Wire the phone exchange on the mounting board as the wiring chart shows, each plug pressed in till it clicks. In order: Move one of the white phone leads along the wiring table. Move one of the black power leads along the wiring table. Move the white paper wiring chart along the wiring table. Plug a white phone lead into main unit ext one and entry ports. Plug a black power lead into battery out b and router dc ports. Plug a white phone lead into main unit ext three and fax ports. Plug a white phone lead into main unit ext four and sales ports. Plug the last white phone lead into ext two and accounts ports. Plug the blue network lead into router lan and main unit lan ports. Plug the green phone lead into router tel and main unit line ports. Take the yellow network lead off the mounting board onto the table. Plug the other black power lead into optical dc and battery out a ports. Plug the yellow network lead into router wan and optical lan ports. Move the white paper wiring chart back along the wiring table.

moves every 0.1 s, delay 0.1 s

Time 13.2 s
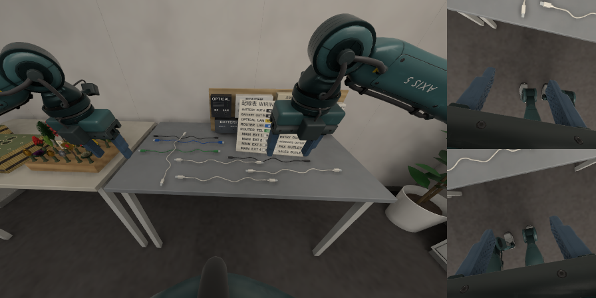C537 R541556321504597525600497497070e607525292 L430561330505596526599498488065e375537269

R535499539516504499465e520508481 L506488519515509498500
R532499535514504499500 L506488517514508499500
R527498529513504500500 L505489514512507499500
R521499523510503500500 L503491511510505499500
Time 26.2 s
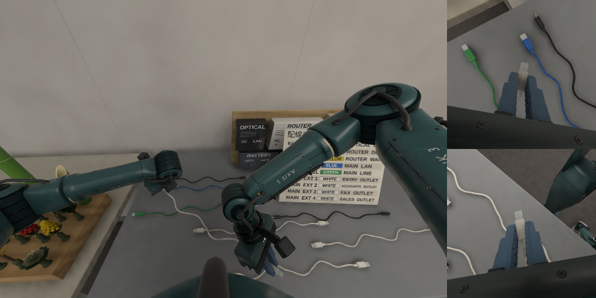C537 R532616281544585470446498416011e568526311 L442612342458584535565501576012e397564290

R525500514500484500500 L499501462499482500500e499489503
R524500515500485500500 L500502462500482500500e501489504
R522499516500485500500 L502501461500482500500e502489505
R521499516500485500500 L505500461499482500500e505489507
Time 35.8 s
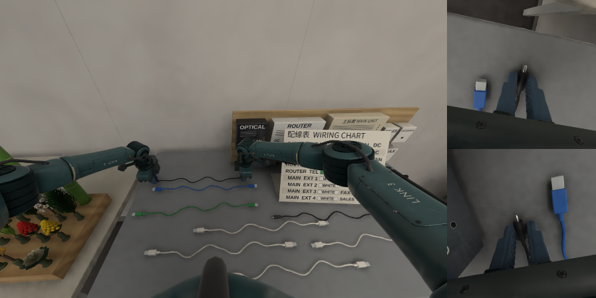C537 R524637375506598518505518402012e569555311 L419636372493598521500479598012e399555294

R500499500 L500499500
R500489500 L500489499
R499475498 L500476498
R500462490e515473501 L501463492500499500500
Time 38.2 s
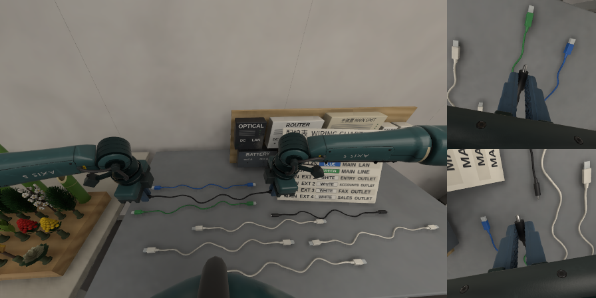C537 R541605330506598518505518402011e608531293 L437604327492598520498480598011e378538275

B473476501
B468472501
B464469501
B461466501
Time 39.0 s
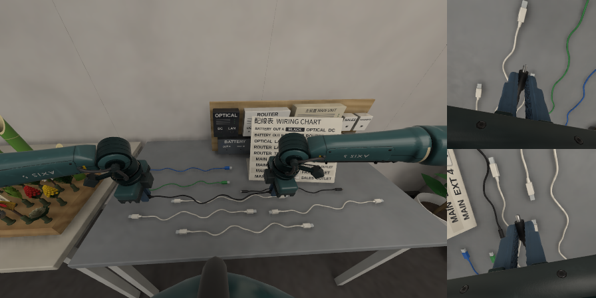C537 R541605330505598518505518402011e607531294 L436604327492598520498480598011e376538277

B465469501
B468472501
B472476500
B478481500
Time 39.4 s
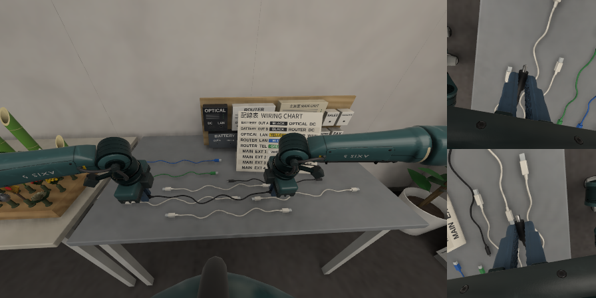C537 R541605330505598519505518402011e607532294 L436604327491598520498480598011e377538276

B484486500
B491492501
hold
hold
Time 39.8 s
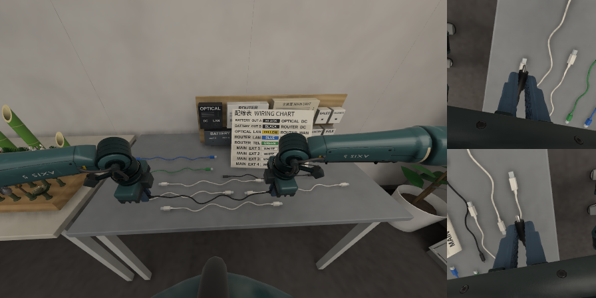C537 R541605330505598519505518402011e608532293 L436604327491598520498480598011e378538275

hold
hold
hold
hold
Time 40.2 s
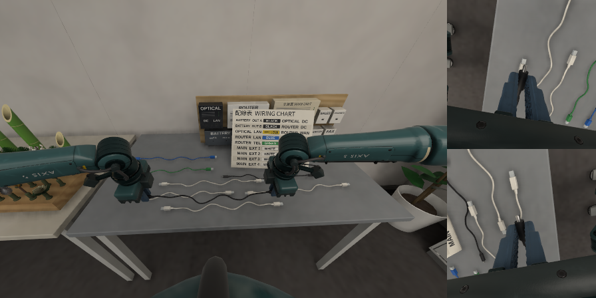C537 R541605330505598518505518402011e609531292 L437604327492598520498480598011e378538275

R500502500 L500502500
R500512500 L500513499
R501524500 L500527499
R501538499500501500500 L501539501500501500500
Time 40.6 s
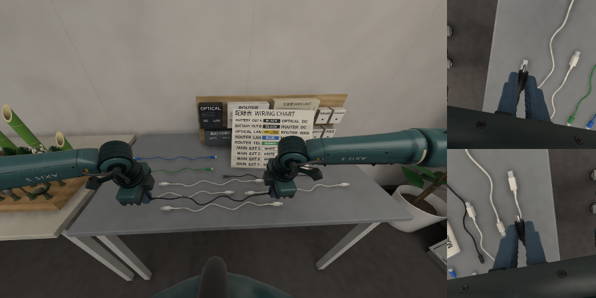C537 R541609330505598518505518402011e608533293 L437608326492598520498480598011e378539275

R501547498 L501546502
R501547498 L501547500
R500541498e492517506 L501541500
R500532498e493512505 L500531500
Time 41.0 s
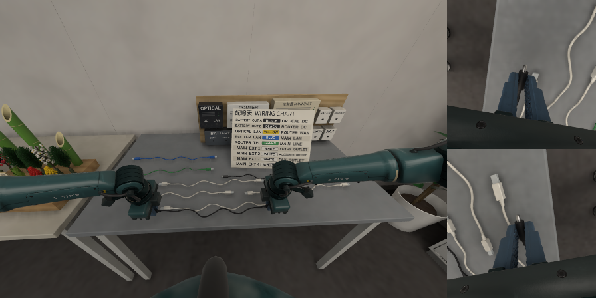C537 R542628329506598518504518402011e606542295 L437627327492598519499480598011e381547278

R500522499e495511503 L500521500
R500511500 L500511500
hold
hold
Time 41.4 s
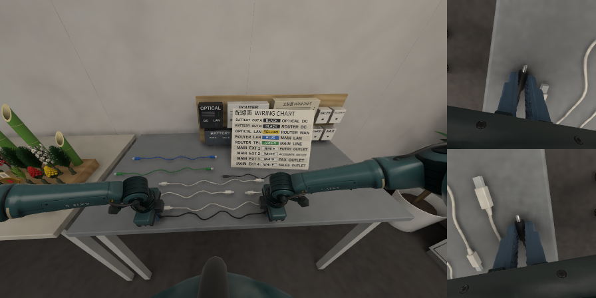C537 R542636329505598519505518402011e604546297 L437635327492598520499480598011e382551279

hold
R500500500500500500519 L500499500500500500519
hold
L500500500
hold
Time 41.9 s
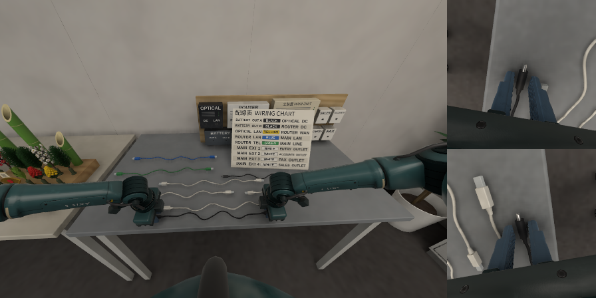C537 R542636329505598519505518402024e604546297 L437635327492598520499480598025e382551279

R500498500 L500499500e501495502
R500488499 L501489498500501500500e499491500
R500476498500499499500 L501477496500502501500
R503467498499495498500 L499468495499505502500
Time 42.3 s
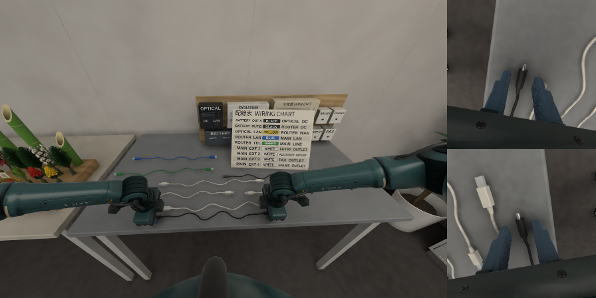C537 R542634329505598519504518402030e605545296 L437633326492598520500480598030e382550279

R506463499499490497500 L498463497499509503500
R509467500499487495500 L496466500499513505500
R510473502499485494500 L494472503498516506500
R510476504499484494500 L493475504498516506500
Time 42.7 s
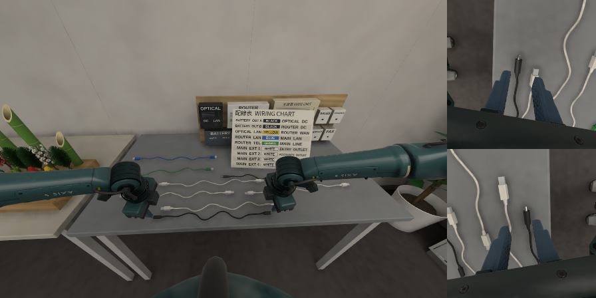C537 R544620328508598518518517403030e608537293 L436619326490597520513481597030e380543277

R510476505499483494500 L493475504499516506500
R510475505500483494500 L494475504499516506500
R510475506500484494500 L494475505500516506500
R510475506501484494500 L493475506500516506500
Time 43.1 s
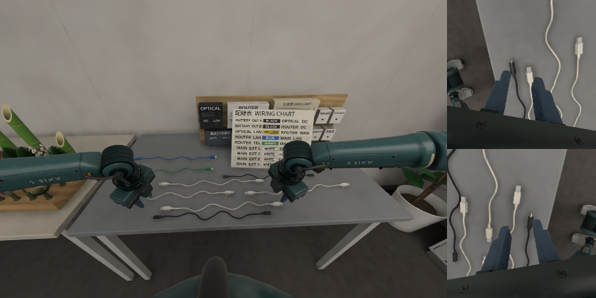C537 R549609329511597520543513411030e611531290 L434607327486597522539485591030e379538275

R509475506501484494500 L493475506500517506500
R509475506501484494500e505486491 L494475506501517505500e498487495
R509475505502484494500 L494475506502516505500
R510475505502483495500 L494475505502516506500
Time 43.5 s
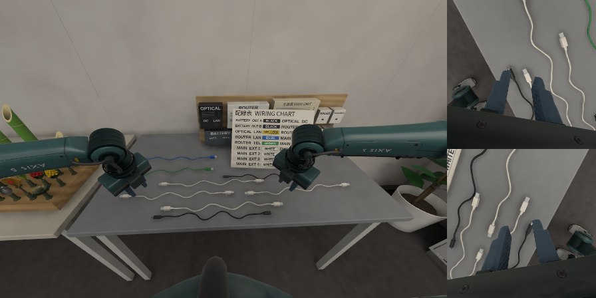C537 R553598331515596525565510424030e613526286 L432596330484595526562489578030e378533273

R510474506502483495500 L494474505502516506500
R510474506503484495500 L494474506502516506500
R510474506504484495500 L495475507503516505500
R510474507504484495500 L495475507503516505500
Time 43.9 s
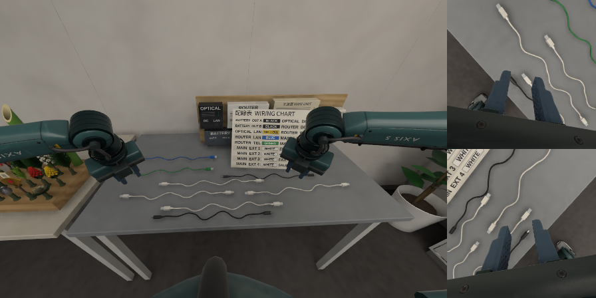C537 R558587333515594532582506444030e617523281 L429585332483593533580492560030e376529270

R510475507504484495500 L494476506503516505500
R509476508504484496500 L494475506504516504500
R509476507504484496500 L495475505504517504500
R508475507504484496500e509497485 L496475506504517504500
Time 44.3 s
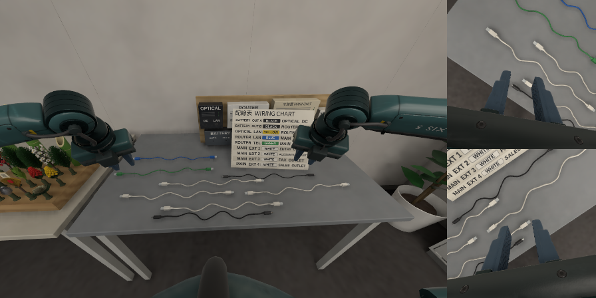C537 R562576336512590541594503466030e621522275 L427574335487590542592496538030e374527266

R508476506505484497500e507498485 L496477506504516504500
R508477505505484497500 L496478506505515503500
R507479504504486498500 L496478505505514503500
R506482504504489498500 L497481503503511502500
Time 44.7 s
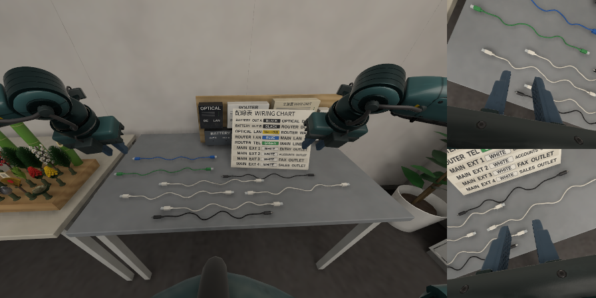C537 R566565339505587549600500490030e625521268 L426563337493586550599499514030e372527261

R505486503503491498500 L498486502502508501500
R502492502 L499492502502505501500e499496495
hold
R500500500
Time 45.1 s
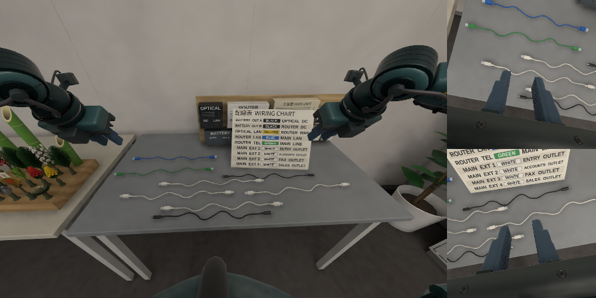C537 R569559340500585553600498503030e626522265 L425557338498584555600501501030e371526258

hold
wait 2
B501499500
B502497499
B504493497
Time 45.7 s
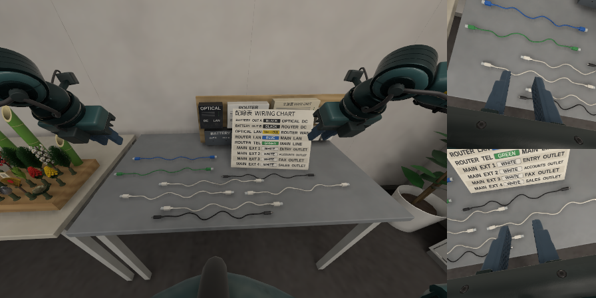C537 R569559340501585553600497503030e626522265 L425557338498584555600502501030e371526258

B506489495
B508486493
B509482492
B511479491
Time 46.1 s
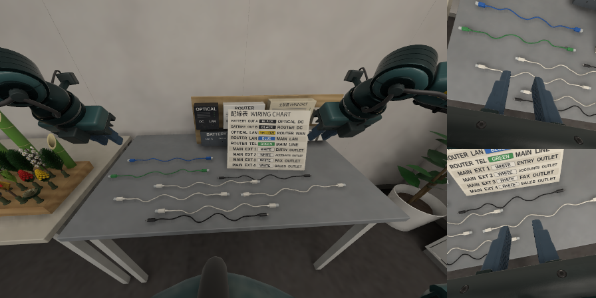C537 R569559340501585553600497503030e626522265 L425557338498584555600502501030e371526258

B513476489
B515473488
L500500500 B516470487
B517468486
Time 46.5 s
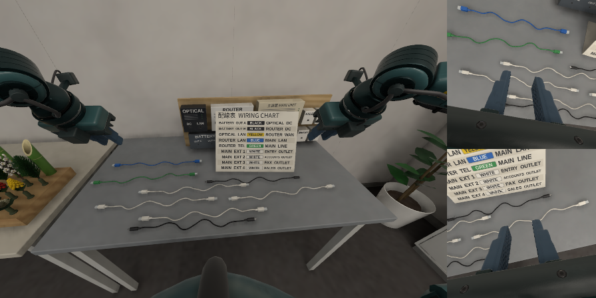C537 R569559340501585553600497503030e626522265 L425557338498584555600501501030e371526258

B518466485
B519465485
B519463484
B519462483
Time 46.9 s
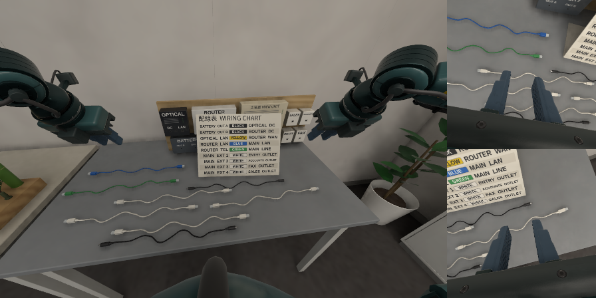C537 R569559340501585553600497503030e626522265 L425557338498584555600502501030e371526258

B520461483
B521461483
B521462483
B520462483
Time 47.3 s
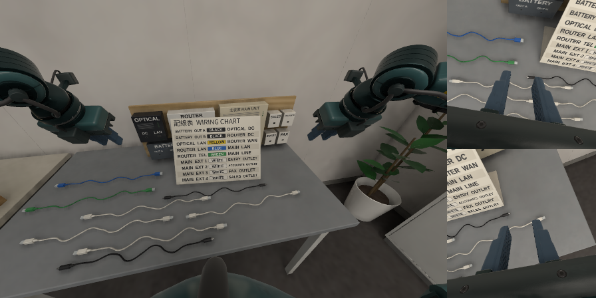C537 R569559340501585553600498503030e626522265 L425557338498584555600502501030e371526258

B519463484
B519464484
B518466485
B517467486
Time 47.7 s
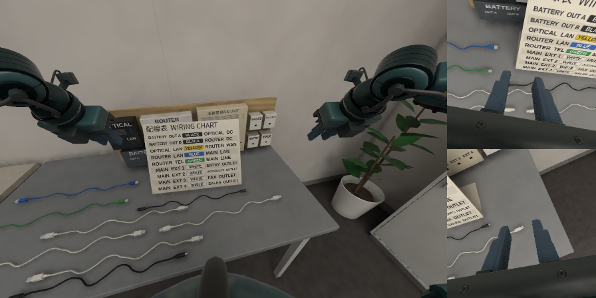C537 R569559340501585553600498503030e626522265 L425557338498584555600502501030e371526258

B516470487
B515472488
B514475489
B512478490
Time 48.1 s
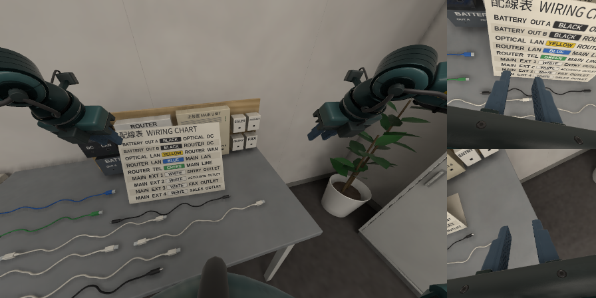C537 R569559340500585553600498503030e626522265 L425557338498584555600502501030e371526258

B510481491
B508484493
B507488495
B505492496
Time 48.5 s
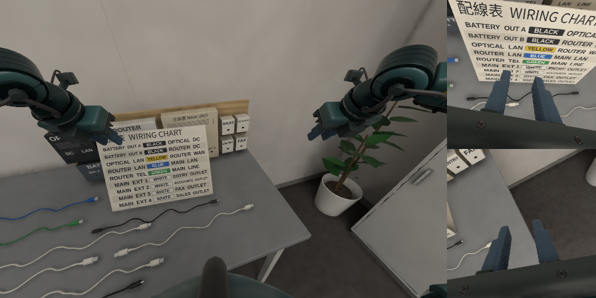C537 R569559340501585553600498503030e626522265 L425557338498584555600502501030e371526258

B502495498
B503498499
B514500500
B530500500
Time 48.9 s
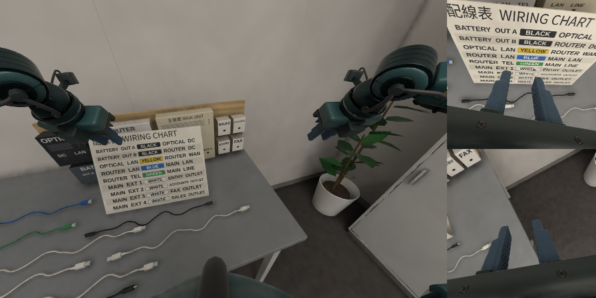C537 R569559340501585553600498503030e626522265 L425557338498584555600502501030e371526258

B541500500
B544500500
B537500500
B522500500
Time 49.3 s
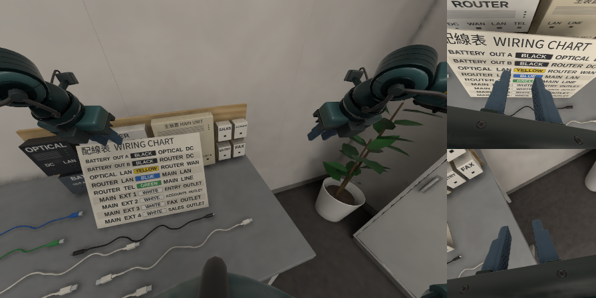C537 R569559340501585553600497503030e626522264 L425557338498584555600502501030e371526257

hold
hold
hold
hold
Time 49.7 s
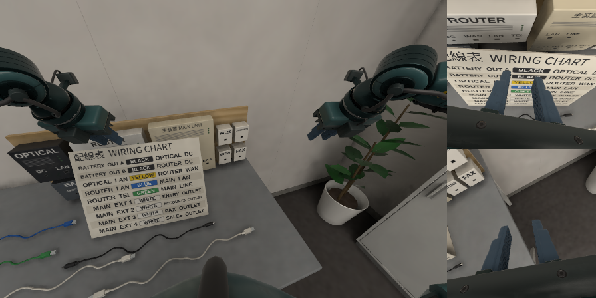C537 R569559340501585553600497503030e626522265 L425557338498584555600502501030e371526258

hold
hold
hold
L500501501498496500526
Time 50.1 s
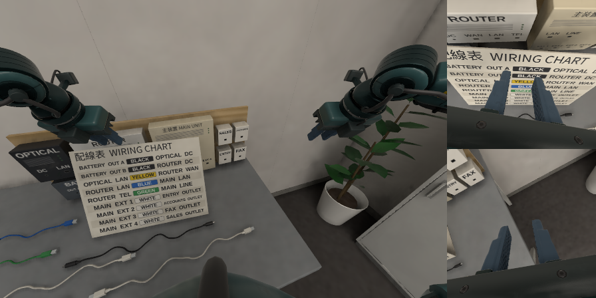C537 R569559340501585553600497503030e626522265 L425557338498584555600502501030e371526258

L499501502495492501500
L500502502493489501500
L500502502492486502500
L499502502491485502500
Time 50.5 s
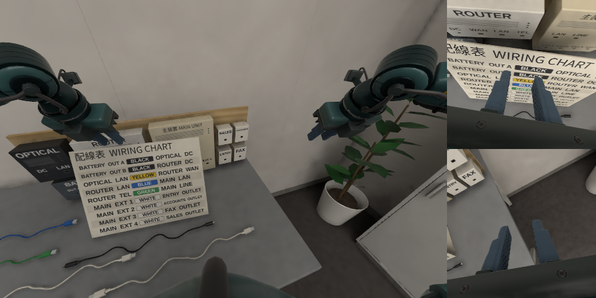C537 R569559340501585553600497503030e626522265 L425557339492587549599503511030e373523262

L500502503491484501500
L500501503491484501500
L500501502491484500500
L500501502491484500500
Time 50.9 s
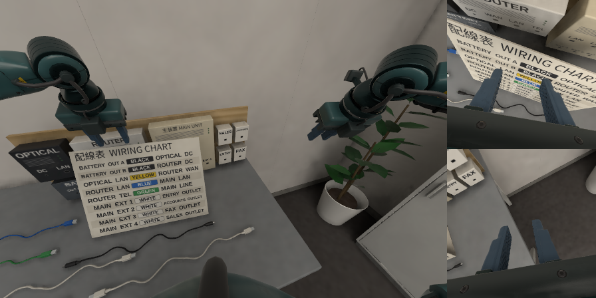C537 R569559340501585553600497503030e626522265 L424558340480592533594508534056e380519271

L500501502490485499500
L501501502490485498500
L502502502491484498500
L502501503492484498500e514495513
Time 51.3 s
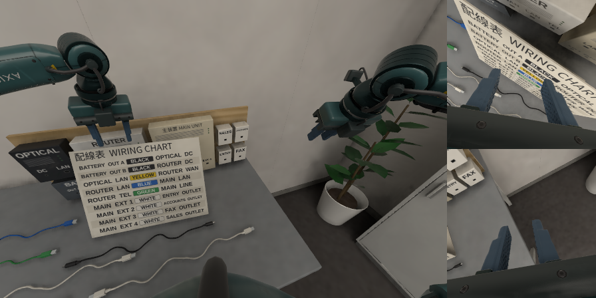C537 R569559340501585553600497503030e626522265 L424559341476596513583513553056e386517279

L502501503491485497500
L502500502491485496500e513493510
L502501502492484496500e513491509
L503500503492484496500e514490508
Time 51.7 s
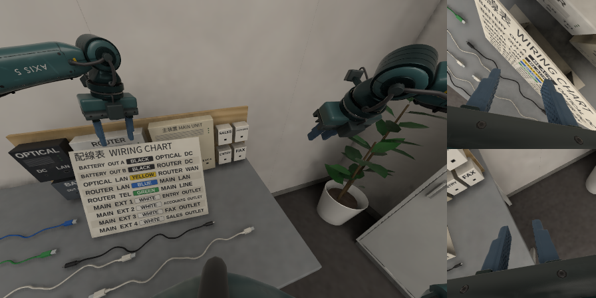C537 R569559340501585553600497503030e626522265 L425560342479598494569519570056e392515284

L504501503492484496500
L504501503493485495500
L504501503493485494500e509502509
L504501504492484494500
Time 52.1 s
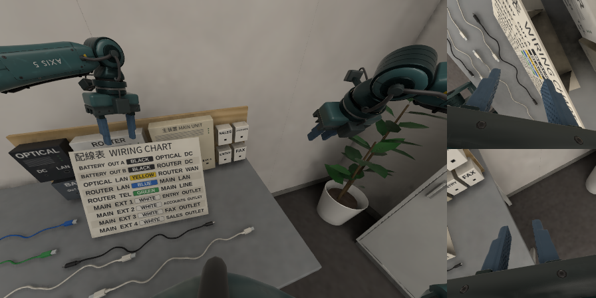C537 R569559340501585553600497503030e626522265 L426560344489597479552524582056e397513288

L505500504493484494500
L505500504494484494500
L504500504494485493500
L505500505494485493500
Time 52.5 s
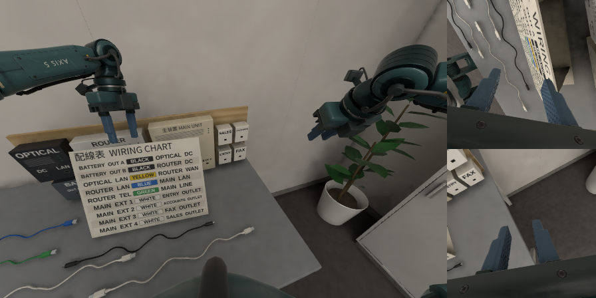C537 R569559340501585553600497503030e626522265 L428560345505594467533529590056e400515291

L505500505494484492500
L504500505495484492500
L504500505495484492500
L505500505496484491500
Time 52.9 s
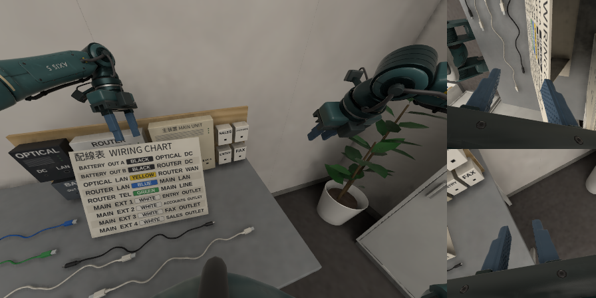C537 R569559340501585553600497503030e626522265 L429561347524590462515535593056e401519293

L505501506497485491500
L504500507497485491500
L505500507497485491500
L504499506498485492500
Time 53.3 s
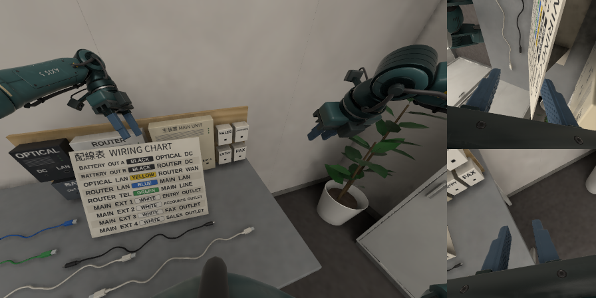C537 R569559340501585553600497503030e626522265 L431561350544583465498539592056e399523293

L504499506498487492500
L503499505498490494500
L502500504499493496500
hold
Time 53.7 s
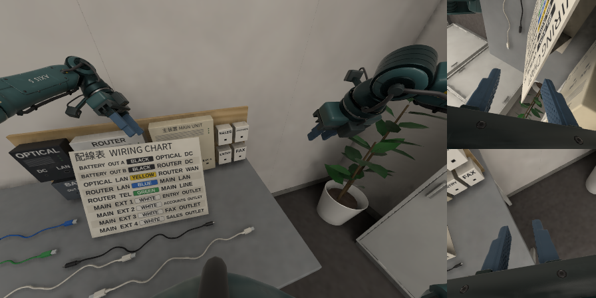C537 R569559340501585553600497503030e626522265 L433561352559576473485544589056e396525291

L500500500500499499500
hold
hold
L500512501
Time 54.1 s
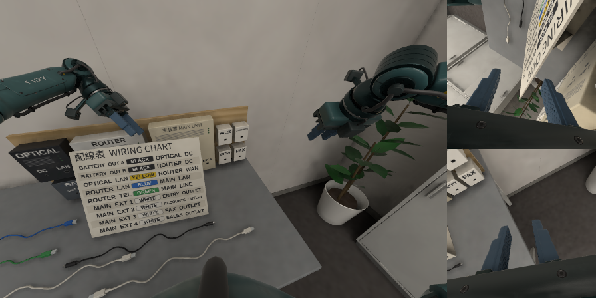C537 R569559340501585553600497503030e626522265 L433561352561575474483544588056e395526290

L499524503e500508501
L499532502e499509501
L500533500
L500529498
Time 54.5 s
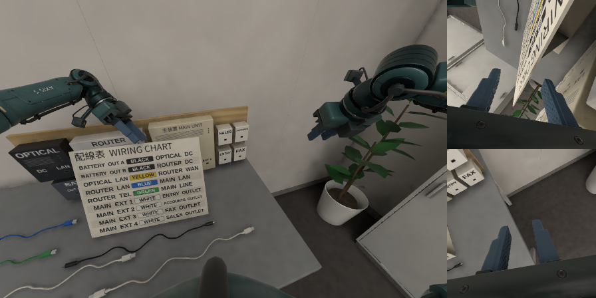C537 R569559340501585553600497503030e626522265 L433569353561575474484544588056e394529291

L500521498
L500512499
hold
hold
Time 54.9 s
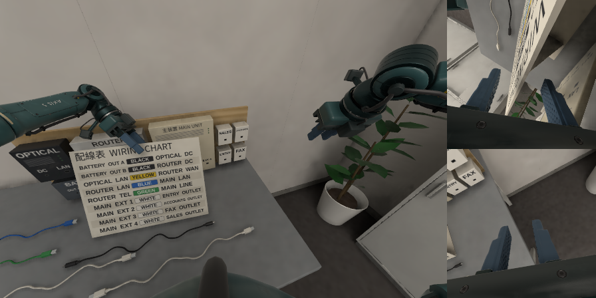C537 R569559340501585553600498503030e626522265 L433577353561575475483542589056e393532291

hold
L500506498497500499460
L500505498497500498460
L501505498497500498460
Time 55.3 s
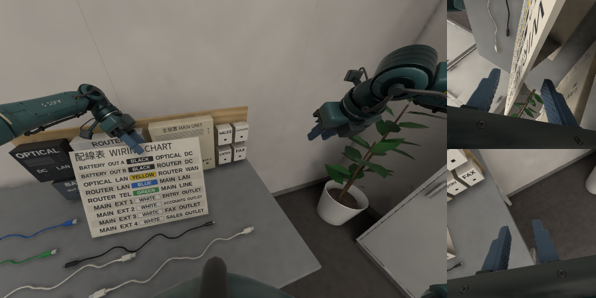C537 R569559340501585553600498503030e626522265 L433578353560577476482542589055e393531290

L501505499497500498460
L501505499497500498463
hold
hold
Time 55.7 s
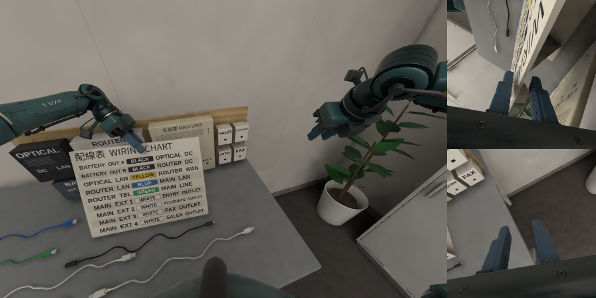C537 R569559340501585553600498503030e626522265 L433578353560577476482542589019e393531290

hold
hold
L500506499
L500505499
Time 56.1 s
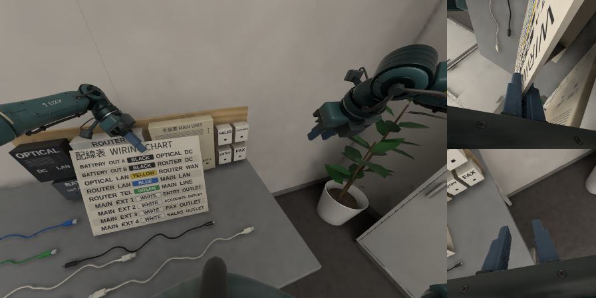C537 R569559340501585553600498503030e626522265 L433577353560576475483543589003e393532291

L501497497
L502489493
L506485484
L508487477
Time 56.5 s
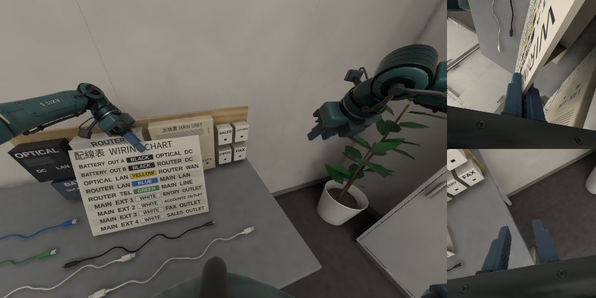C537 R569559340501585553600497503030e626522264 L433576351561575474483544588003e392531289

L507492477
L505496482
L503498490
hold
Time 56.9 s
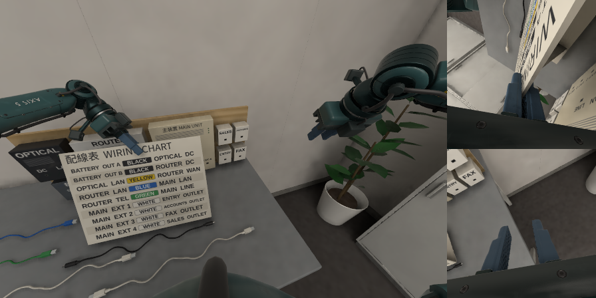C537 R569559340501585553600497503030e626522265 L436572342561575475483544588003e385529282

hold
hold
hold
L502500501 B500500501
L504500502499501500500 B500500504
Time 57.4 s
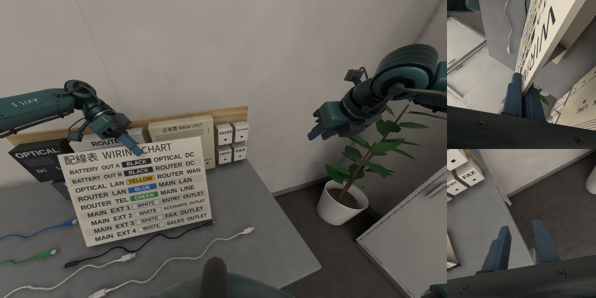C537 R569559340501585553600497503030e626522265 L437572341561575474483544588003e384529281

L506499503499502500500 B500500507
L508499504500502499500 B500500510
L510499505500502499500 B500500513
L512500506499503500500 B500500515
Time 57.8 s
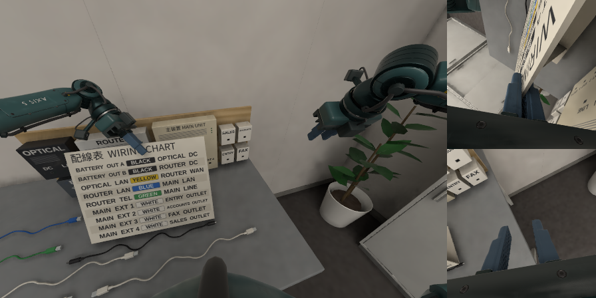C537 R569559340501585553600497503030e626522264 L440572343561575473486544589003e387529284

L515500507499504500500 B500500517
L516500507500504500500 B500500518
L517499507500504500500e515497512 B500500520
L518499508500504500500e517497513 B500500522
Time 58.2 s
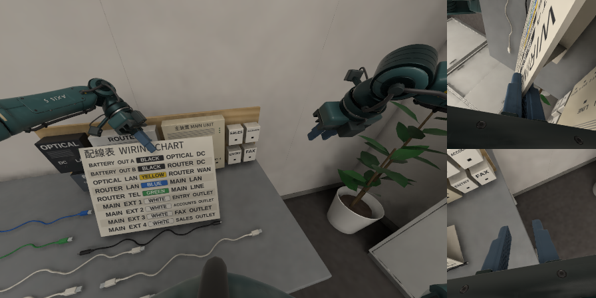C537 R569559340501585553600497503030e626522264 L446572346559575469491544589003e392529290

L520499508499504500500e519499514 B500500523
L520499507499504500500e519500514 B500500523
L520499507500504500500 B500500522
L519500507500504500500 B500500522
